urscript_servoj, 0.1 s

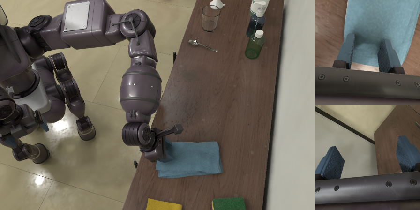R joints 135 35 -54 112 -83 112 -72, 587 74 956, 0 0 -100, 0 100 0, 94. L joints -31 129 68 92 -106 78 106, 804 442 825, 22 44 -87, 91 -42 1, 43. Torso joints 11. Camera 1108 295 1691, -48 20 -85, 47 88 -5
servoj([2.3489, 0.6044, -0.9459, 1.9501, -1.4539, 1.9622, -1.2634]) # right
rq_move(0) # right
servoj([-0.5347, 2.2556, 1.1939, 1.6071, -1.8531, 1.3611, 1.8573]) # left
rq_move(138) # left
set_torso([0.011])

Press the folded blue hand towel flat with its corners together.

servoj([2.3546, 0.6033, -0.9445, 1.9468, -1.4526, 1.9651, -1.2639]) # right
servoj([-0.5658, 2.2624, 1.2268, 1.5939, -1.8635, 1.3618, 1.8557]) # left
rq_move(113) # left
set_torso([0.010])
